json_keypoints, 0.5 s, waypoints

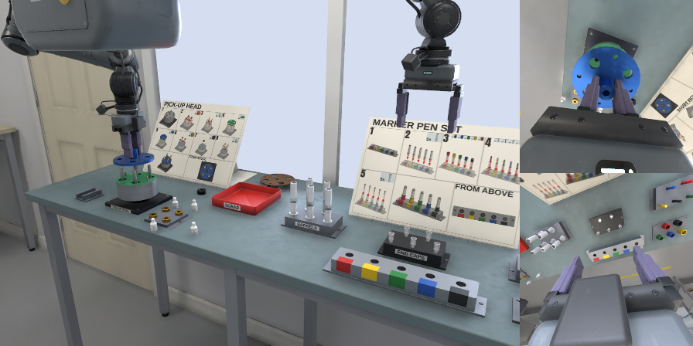R 434 -484 316, 0 0 -100, 0 -100 0, 94. L 248 326 168, 0 0 -100, 97 24 0, 27. Base. Camera -445 -729 496, 74 59 -32, 62 -79 -2
{"right": {"points": [434.2, -483.5, 435.7, 434.2, -426.5, 315.7, 434.1, -540.5, 315.7]}, "left": {"points": [248.7, 326.0, 287.9, 271.0, 331.7, 167.8, 225.2, 320.4, 168.0]}, "base": [0.0, 0.0, 0.000]}

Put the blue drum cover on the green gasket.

{"right": {"points": [434.2, -483.4, 435.7, 434.2, -426.4, 315.7, 434.2, -540.4, 315.7]}, "left": {"points": [248.1, 326.4, 277.6, 257.4, 328.8, 157.6, 237.7, 324.0, 157.7]}, "base": [-0.1, 0.0, 0.000]}
